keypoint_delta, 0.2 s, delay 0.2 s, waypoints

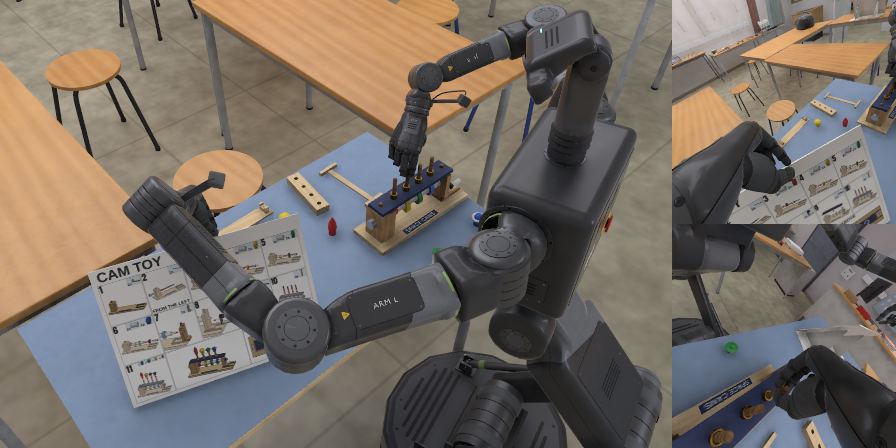R 177 961 1121, -5 100 -1, -32 -3 -95, 3, tips 14 37 124, 22 55 125, 4 55 125, -10 40 66, -22 40 60. L -239 824 797, 33 94 10, 29 0 -96, 0, tips 15 -38 125, 16 -55 126, 6 -43 74, -10 -40 66, -21 -39 59. Base. Camera 1878, 0 72 70, 100 0 0

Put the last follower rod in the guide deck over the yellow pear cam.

R501515501498500493501500502t500502499i500500501m500498499r500500500l500500500 L500500500t500500500i501500500m500500500r500501499l500500500 B500500500
